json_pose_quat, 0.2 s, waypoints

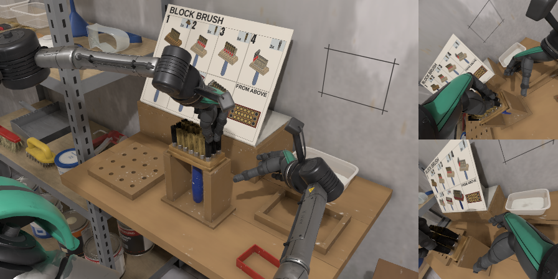R 615 -166 146, -19 86 -47, 98 13 -17, 96, tips 15 -12 123, 21 106 124, 4 106 125, -12 107 122, -28 104 102. L 555 -104 237, 8 14 -99, -100 -1 -8, 0, tips 15 -39 125, 24 -52 126, 6 -52 126, -10 -40 66, -22 -39 59. Base. Camera -27 -575 692, 66 54 -53, 63 -78 -1
{"right": {"position": [0.615, -0.166, 0.146], "rotation": [0.432, -0.598, -0.613, -0.281], "gripper": 0.096, "thumb": [0.015, -0.012, 0.123], "index": [0.021, 0.106, 0.124], "middle": [0.004, 0.106, 0.125], "ring": [-0.012, 0.107, 0.122], "little": [-0.028, 0.104, 0.102]}, "left": {"position": [0.555, -0.104, 0.237], "rotation": [0.076, -0.709, 0.700, 0.022], "gripper": 0.000, "thumb": [0.015, -0.039, 0.125], "index": [0.024, -0.052, 0.126], "middle": [0.006, -0.052, 0.126], "ring": [-0.010, -0.040, 0.066], "little": [-0.022, -0.039, 0.059]}, "base": [0.000, 0.000, 0.000]}

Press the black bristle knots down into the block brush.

{"right": {"ring": [-0.013, 0.107, 0.122]}, "left": {"position": [0.556, -0.103, 0.231], "rotation": [0.075, -0.709, 0.701, 0.020], "thumb": [0.016, -0.043, 0.124], "index": [0.023, -0.048, 0.125], "middle": [0.006, -0.049, 0.125], "ring": [-0.010, -0.040, 0.065], "little": [-0.021, -0.039, 0.059]}}
